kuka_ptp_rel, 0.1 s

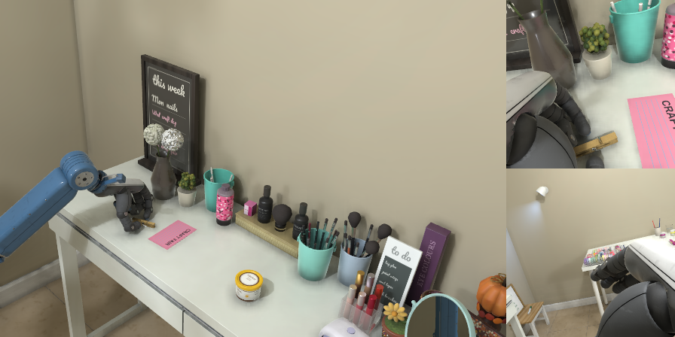R joints 38 34 -50 140 4 -73 102, 630 25 263, 42 72 -55, 91 -30 30, 136, tips 21 -15 175, 30 148 177, 6 149 178, -18 150 173, -40 147 146. L joints 13 8 62 116 -22 -88 48, 383 839 4, 34 14 -93, 39 -92 0, 18, tips 24 -39 155, 24 -94 157, 9 -61 106, -14 -57 94, -31 -55 85. Torso joints 280. Camera 1374 87 883, -54 69 -48, 76 65 8

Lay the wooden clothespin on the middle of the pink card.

L: PTP_REL {A1 -0.11, A2 -0.16, A3 0.08, A4 -0.14, A5 0.05, A6 0.33, A7 0.08}
L: GRIP(17.6)
